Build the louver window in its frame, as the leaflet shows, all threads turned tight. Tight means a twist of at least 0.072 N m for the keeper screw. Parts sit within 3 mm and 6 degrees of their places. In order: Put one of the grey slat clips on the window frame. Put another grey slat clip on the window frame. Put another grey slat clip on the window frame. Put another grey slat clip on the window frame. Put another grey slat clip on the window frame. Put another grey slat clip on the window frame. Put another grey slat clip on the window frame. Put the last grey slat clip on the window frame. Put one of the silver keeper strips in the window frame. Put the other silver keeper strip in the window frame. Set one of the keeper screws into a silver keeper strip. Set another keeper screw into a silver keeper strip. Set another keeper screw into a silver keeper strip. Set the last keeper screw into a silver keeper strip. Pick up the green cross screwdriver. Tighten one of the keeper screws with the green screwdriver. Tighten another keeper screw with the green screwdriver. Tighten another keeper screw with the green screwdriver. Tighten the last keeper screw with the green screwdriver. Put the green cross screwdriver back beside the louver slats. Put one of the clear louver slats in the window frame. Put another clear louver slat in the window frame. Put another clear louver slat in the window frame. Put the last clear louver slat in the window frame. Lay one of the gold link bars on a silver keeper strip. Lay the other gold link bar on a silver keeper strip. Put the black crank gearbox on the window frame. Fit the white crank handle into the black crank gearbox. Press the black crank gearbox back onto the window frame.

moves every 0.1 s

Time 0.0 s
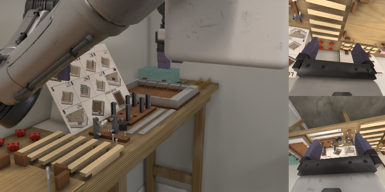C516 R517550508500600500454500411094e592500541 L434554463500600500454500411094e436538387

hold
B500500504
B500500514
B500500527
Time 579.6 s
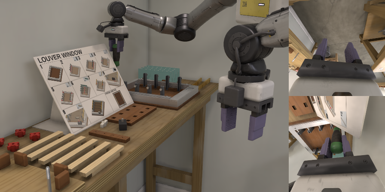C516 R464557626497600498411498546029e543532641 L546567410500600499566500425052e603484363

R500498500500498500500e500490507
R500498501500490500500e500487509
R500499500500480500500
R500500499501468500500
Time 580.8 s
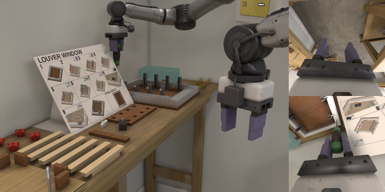C516 R464557626498600498440497420029e543520648 L546567410500600499566500425052e603484363

R500499500501453501500
R501500500501453501500
R501500500501453501500
R501500501501453501500
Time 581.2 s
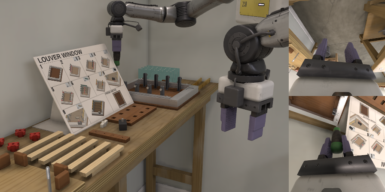C516 R465557626498600498505498400029e544517650 L546567410500600499566500425052e603484363

R500501501501453501500
R500501501501453501500
R500500501501454501500
R500500500501463501500
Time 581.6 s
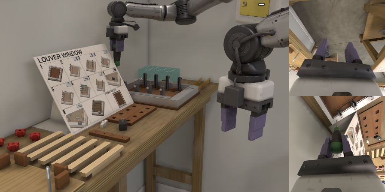C516 R465557627498600498574500433029e544515651 L546567410500600499566500425052e603484363

R498500499501473500500
R499501499501485500500
hold
R501500500
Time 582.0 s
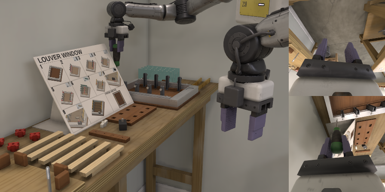C516 R464557626498600499589501454029e543515651 L546567410500600499566500425052e603484363

hold
hold
R500501501
R500503501
R500504501
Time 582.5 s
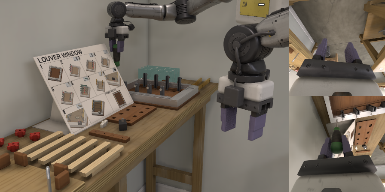C516 R465558627498600499588501453029e544515651 L546567410500600499566500425052e603484363

R500504500500501500500
R500503500500510500500
R500503500499520500500
R500504500499532500500
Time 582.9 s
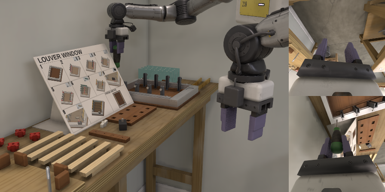C516 R465559627498600498581500441029e544516651 L546567410500600499566500425052e603484363

R499504500499540499500
R499504500499544499500
R501503499499546500500
R501503500499546500500
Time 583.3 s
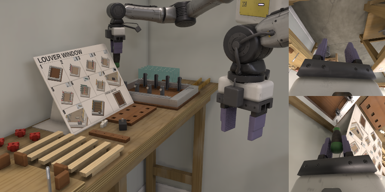C516 R464559627499600498539498408029e544518650 L546567410500600499566500425052e603484363

R501503499499545500500
R499503499499546499500
R500503499499546500500
R500504499499546500500
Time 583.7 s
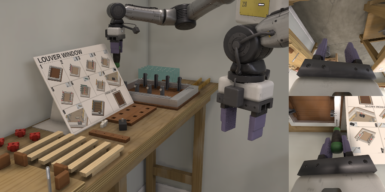C516 R464559627499600498465497406029e544521648 L546567410500600499566500425052e603484363

R500503499499545500500
R500503499499545500500
R500503499499546500500
R499503499499546500500
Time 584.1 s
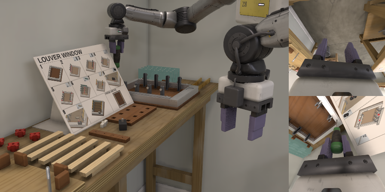C516 R464559627498600498414497448029e544525646 L546567410500600499566500425052e603484363

R500503501498546500500
R499503501498546500500
R499503500499546500500
R499503499500543500500
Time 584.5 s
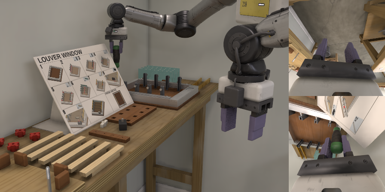C516 R464559627498600498401499513029e543529643 L546567410500600499566500425052e603484363

R501503500499535501500
R500503501499525501500
R500503499500513501500
hold
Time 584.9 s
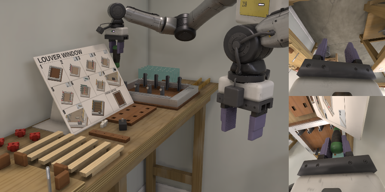C516 R464559627498600498413499549029e544532641 L546567410500600499566500425052e603484363

hold
hold
R500502500500498501500e501497503
R500500500500496501500
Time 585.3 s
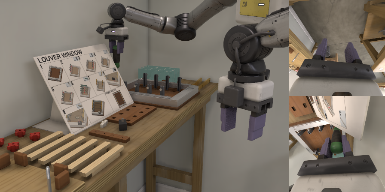C516 R464559627498600498412499548029e544532642 L546567410500600499566500425052e603484363

R500499500e501492506
R500498500
R500496500
R499495500
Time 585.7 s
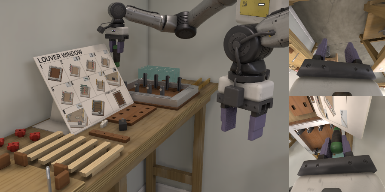C516 R464558627497600498411498546029e544530643 L546567410500600499566500425052e603484363

R499495500e498495503
R500496501500498500500
R500497501500489500500
R500499500500477500500
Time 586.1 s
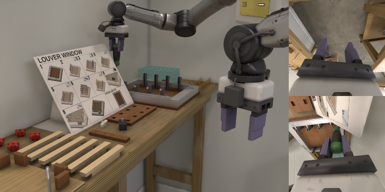C516 R464557627497600498407498536029e544528644 L546567410500600499566500425052e603484363

R499500499501463500500
R500500500501453501500
R500499500501449501500
R500499500501447501500
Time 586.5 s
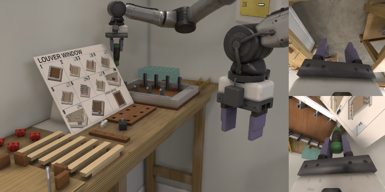C516 R464557627497600498405497468029e544524647 L546567410500600499566500425052e603484363

R500499500501447501500
R500500500501448501500
R500500501501448501500
R501500500501447501500
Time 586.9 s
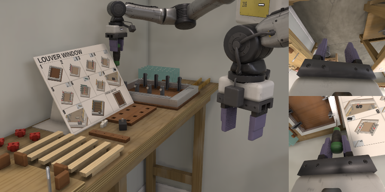C516 R464557627498600497455497411029e544520649 L546567410500600499566500425052e603484363

R501499499502447501500
R501499499502447501500
R500500501501447501500
R500501501501447501500
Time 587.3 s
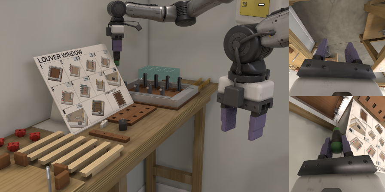C516 R465557627498600498531499405029e544517650 L546567410500600499566500425052e603484363

R500501501501447501500
R500501501501449501500
R500501501501458501500
R500501500501470501500
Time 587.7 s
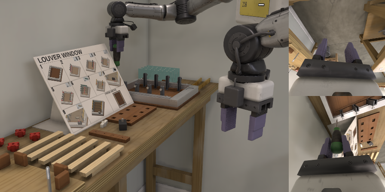C516 R465557627498600498584501445029e544515651 L546567410500600499566500425052e603484363

R500501498501484500500
hold
R500499500500499500500
hold
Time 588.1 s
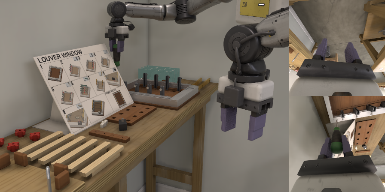C516 R465557627498600499588501453029e544514651 L546567410500600499566500425052e603484363

hold
hold
R500502500
R500503500
R500504500
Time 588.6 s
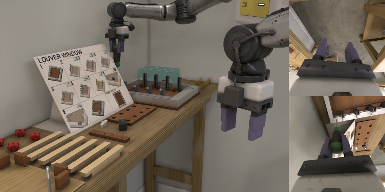C516 R465558627498600498588501453029e544515651 L546567410500600499566500425052e603484363

R499504500500501500500
R500504500500510500500
R500504501499520500500
R500504500499532500500
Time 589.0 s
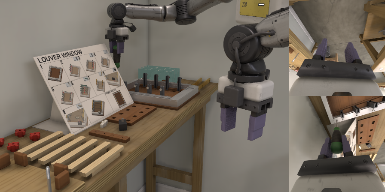C516 R465559627498600498583501445029e544515651 L546567410500600499566500425052e603484363

R499504498500541499500
R499503498500545499500
R501503499499546500500
R500503501498546500500
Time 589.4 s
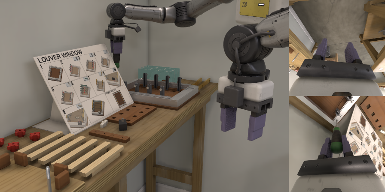C516 R464559627499600499539499408029e544518650 L546567410500600499566500425052e603485363

R500503499499545500500
R500503499499545500500
R500503499499546500500
R500504501498546500500
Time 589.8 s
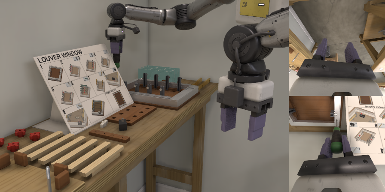C516 R464559627498600498465498406029e544521648 L546567410500600499566500425052e603484363

R500503499499546500500
R500503499499546500500
R500503499499546500500
R499503499499546500500
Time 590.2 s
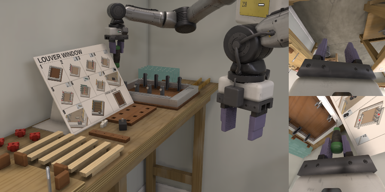C516 R464559627498600498415497448029e544525646 L546567410500600499566500425052e603484363

R499503499499546500500
R499503501498546500500
R499503502498546500500
R499503500499543500500
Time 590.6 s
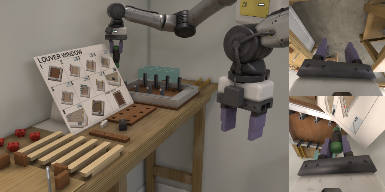C516 R464559627498600497401499513029e543529643 L546567410500600499566500425052e603484363

R501503499500535501500
R500503499500525501500
R500503499500513501500
R500503500500505501500
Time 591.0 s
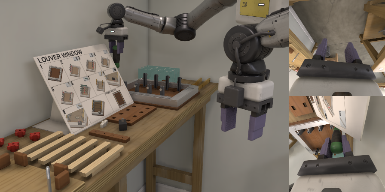C516 R464559627498600498412499548029e543532641 L546567410500600499566500425052e603484363

hold
R500503500
hold
R500502500500498501500
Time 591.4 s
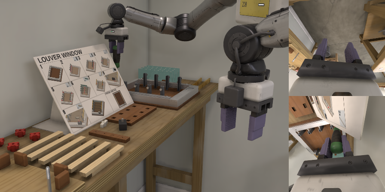C516 R464559627498600498413499549029e544532641 L546567410500600499566500425052e603484363

R500501500500497501500e501494505
R500499500500497501500
R499498500e500492505
R499496500
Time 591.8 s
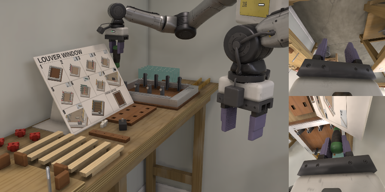C516 R464559627497600498411499546029e544530643 L546567410500600499566500425052e603484363

R498495500
R499496500
R500497500
R501497501500493500500
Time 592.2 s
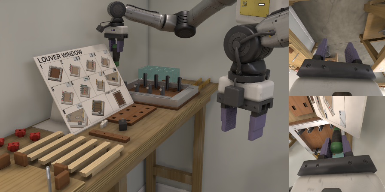C516 R464557627497600498411498546029e544529643 L546567410500600499566500425052e603484363

R500498500501482500500
R499499500501469500500
R500500499501457501500
R500500500501449501500
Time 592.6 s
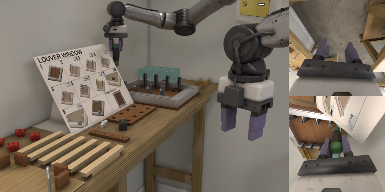C516 R464557627497600498400497505029e543526645 L546567410500600499566500425052e603484363

R501500501501447501500
R501499500501447501500
R501499500501448501500
R500499500501447501500
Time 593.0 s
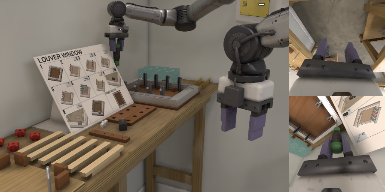C516 R464557627497600498426496433029e544522648 L546567410500600499566500425052e603484363

R500500501501447501500
R500500501501447501500
R501500499502447501500
R501500499502447501500
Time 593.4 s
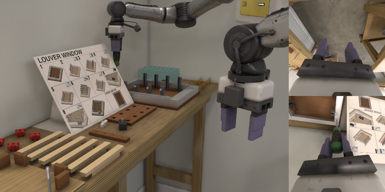C516 R464557627498600498494498400029e544518650 L546567410500600499566500425052e603484363

R500500500501447501500
R500500501501448501500
R500501501501447501500
R500501501501454501500
